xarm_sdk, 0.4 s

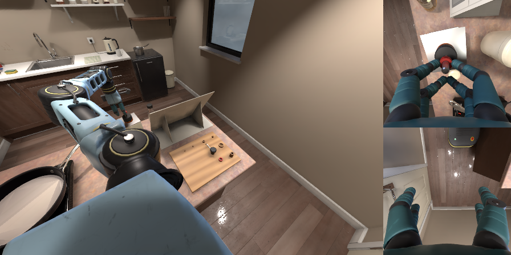R 485 -240 1285, 0 0 -100, 0 100 0, 112, tips 19 -66 131, 19 66 131, -19 66 131, -19 -66 131. L 59 780 1123, 0 0 -100, -5 -100 0, 18, tips 19 15 131, 19 -20 131, -19 -6 130, -19 6 130. Base. Head 58 45. Camera 95 71 1582, 38 60 -71, 85 -53 0
right.set_servo_cartesian([484.5, -239.6, 1284.7, 180.0, -0.1, 179.9])
right.set_gripper_position(850)
right.move_thumb(18.6, -65.8, 131.2)
right.move_index(18.6, 65.7, 131.2)
right.move_middle(-18.6, 65.7, 131.2)
right.move_ring(-18.6, -65.7, 131.2)
left.set_servo_cartesian([58.7, 779.8, 1123.2, 179.9, -0.3, -3.0])
left.set_gripper_position(141)
left.move_thumb(18.6, 15.1, 131.2)
left.move_index(18.6, -19.6, 131.4)
left.move_middle(-18.6, -6.4, 130.4)
left.move_ring(-18.6, 6.0, 130.5)
base.move(0.0, 0.0, 0.0)
head.move(57.9, 44.9)

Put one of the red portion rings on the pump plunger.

right.set_servo_cartesian([484.7, -239.6, 1284.6, 179.9, -0.1, 179.9])
left.set_servo_cartesian([58.4, 779.5, 1111.1, 179.9, -0.2, -3.0])
left.set_gripper_position(28)
left.move_thumb(18.6, 10.4, 129.8)
left.move_index(18.6, -10.8, 128.9)
left.move_middle(-18.6, -1.5, 128.3)
left.move_ring(-18.6, 0.5, 127.6)
head.move(57.8, 44.9)
